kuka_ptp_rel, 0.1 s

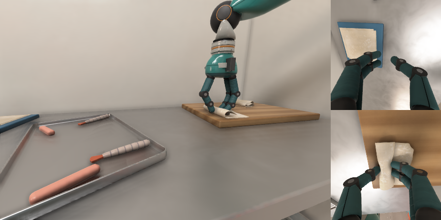R joints 142 82 -121 107 109 -69 138, 497 -294 888, 0 -1 -100, -8 -100 1, 22, tips 0 -21 145, 12 19 146, -12 19 147. L joints 112 93 -76 114 96 -81 47, 507 311 935, 21 0 -98, -98 1 -21, 21, tips 0 20 145, 12 -19 147, -12 -18 147. Torso joints 383. Base. Head -18 12. Camera 184 -29 961, 93 -30 -21, -31 -95 0

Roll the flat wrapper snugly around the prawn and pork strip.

R: GRIP(18.6)
L: GRIP(20.9)
